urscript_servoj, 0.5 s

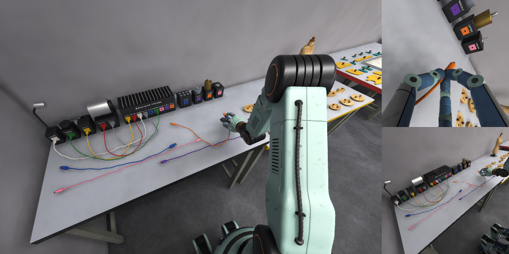R joints 31 39 120 -30 -53 70, 544 -241 67, 88 -10 -46, 14 -87 47, 3, tips 0 -10 147, 7 4 147, -9 5 147. Torso joints 255. Base. Camera 47 181 681, 62 -24 -75, -37 -93 0
servoj([0.5341, 0.6760, 2.1004, -0.5155, -0.9245, 1.2203])
rq_move(250)
set_thumb([0.000, -0.010, 0.147])
set_index([0.007, 0.004, 0.147])
set_middle([-0.009, 0.005, 0.147])
set_torso([0.255])
set_base([0.000, 0.000, 0.0000])

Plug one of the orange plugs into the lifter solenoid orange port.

servoj([0.5240, 0.7403, 1.8937, -0.6625, -0.8278, 1.3262])
rq_move(255)
set_thumb([0.000, -0.008, 0.146])
set_index([0.006, 0.004, 0.147])
set_middle([-0.006, 0.003, 0.146])
